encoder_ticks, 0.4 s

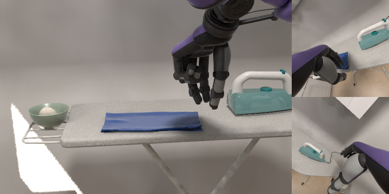R joints 112 15 -81 107 74 -99 89, 663 33 1215, 0 0 -100, 100 0 0, 168, tips 26 -18 216, 37 182 218, 7 183 219, -22 184 213, -49 181 180. L joints -14 120 9 140 60 -57 96, 584 493 1003, 0 -2 -100, -94 -33 1, 37, tips 27 -50 218, 41 -113 220, 11 -114 219, -17 -71 116, -37 -68 104. Torso joints 444. Camera -534 748 1351, 96 -6 -29, -7 -100 -3
3325,2220,1126,3266,2889,922,3063,168,26,-18,216,37,182,218,7,183,219,-22,184,213,-49,181,180,1892,3412,2154,3638,2727,1396,3135,37,27,-50,218,41,-113,220,11,-114,219,-17,-71,116,-37,-68,104,444

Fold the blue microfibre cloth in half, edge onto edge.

3324,2221,1126,3267,2888,923,3064,168,26,-18,216,37,182,218,7,183,219,-22,184,213,-49,181,180,1925,3428,2159,3630,2784,1393,3099,37,26,-50,218,42,-113,220,11,-114,220,-17,-71,115,-37,-68,104,444
